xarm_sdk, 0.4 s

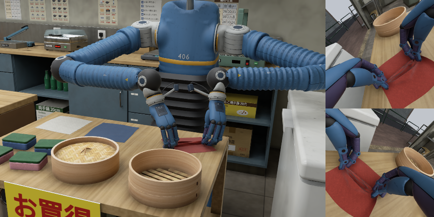R 681 112 766, -26 7 -96, 76 63 -16, 0, tips 15 37 144, 22 50 141, 6 53 140, -10 50 137. L 605 222 766, -2 -26 -96, -86 -49 15, 0, tips 16 -37 144, 22 -52 141, 6 -52 140, -10 -51 137. Camera 1719 409 1229, -91 -29 -30, -31 95 3
right.set_servo_cartesian([680.8, 111.8, 765.8, -170.8, -12.6, 127.6])
right.set_gripper_position(0)
right.move_thumb(15.5, 36.8, 144.4)
right.move_index(22.1, 50.1, 140.5)
right.move_middle(6.2, 53.3, 140.1)
right.move_ring(-10.2, 50.5, 137.1)
left.set_servo_cartesian([605.3, 221.9, 765.6, 170.9, -12.5, -58.1])
left.set_gripper_position(2)
left.move_thumb(15.8, -36.7, 144.2)
left.move_index(22.3, -51.7, 140.8)
left.move_middle(6.2, -52.4, 140.0)
left.move_ring(-10.0, -50.7, 136.9)

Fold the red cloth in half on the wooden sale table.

right.set_servo_cartesian([681.6, 111.5, 762.0, -170.0, -12.9, 127.4])
right.set_gripper_position(2)
right.move_thumb(15.4, 43.5, 143.1)
right.move_index(22.2, 45.4, 139.7)
right.move_middle(6.2, 49.6, 141.1)
right.move_ring(-10.1, 46.8, 137.0)
left.set_servo_cartesian([605.4, 222.1, 763.2, 169.8, -12.7, -57.9])
left.set_gripper_position(0)
left.move_thumb(15.8, -43.7, 143.1)
left.move_index(21.4, -46.6, 140.0)
left.move_middle(6.3, -49.1, 140.9)
left.move_ring(-10.0, -47.1, 137.8)
